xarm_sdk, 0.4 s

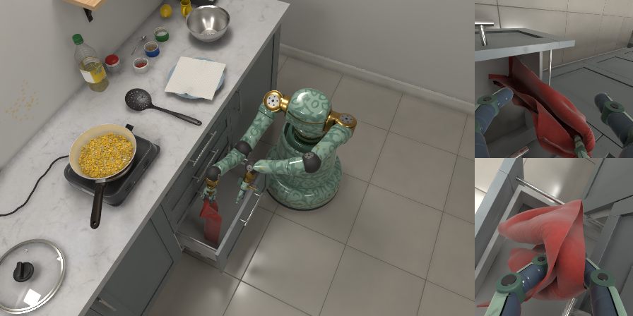R 647 -253 595, 44 0 -90, 47 -85 23, 0, tips 0 0 97, 0 7 99. L 573 -128 610, 65 -5 -76, 76 -1 65, 59, tips 0 35 96, 0 -35 97. Camera 1258 266 2193, -47 -27 -84, -45 89 -3
right.set_servo_cartesian([646.9, -253.2, 595.4, 165.4, -22.1, 34.7])
right.set_gripper_position(0)
right.move_thumb(0.0, -0.2, 96.7)
right.move_index(0.0, 6.6, 98.8)
left.set_servo_cartesian([573.0, -128.4, 609.8, 139.5, 1.8, 88.0])
left.set_gripper_position(603)
left.move_thumb(0.0, 35.2, 96.1)
left.move_index(0.0, -34.8, 96.6)

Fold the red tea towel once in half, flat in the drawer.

right.set_servo_cartesian([649.7, -252.8, 596.8, 170.5, -25.5, 21.4])
right.move_thumb(0.0, 19.7, 82.6)
right.move_index(0.0, -25.5, 74.3)
left.set_servo_cartesian([579.5, -129.8, 615.6, 140.2, 0.1, 89.5])
left.set_gripper_position(607)
left.move_thumb(0.0, 35.3, 96.1)
left.move_index(0.0, -35.1, 96.6)
